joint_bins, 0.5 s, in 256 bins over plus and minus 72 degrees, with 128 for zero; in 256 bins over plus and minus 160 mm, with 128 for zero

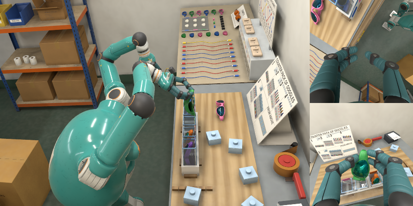R joints 164 22 -82 93 80 -101 -154, 429 137 380, 88 -9 -47, -17 -98 -12, 15, tips 0 -13 144, 12 20 144, -12 19 146. L joints 125 140 -58 130 -53 111 -122, 228 422 269, 18 0 -98, -85 -50 -16, 16, tips 0 17 145, 12 -16 146, -12 -16 147. Torso joints 410. Base. Camera 470 -1032 1220, -14 79 -60, 99 9 -11

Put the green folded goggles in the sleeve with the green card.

129 117 126 128 125 129 118 1 128 121 133 128 133 130 128 133 131 128 128 128 128 128 128 128 32 128 128 128 128 128 128 128 128 128 128 128 128 128
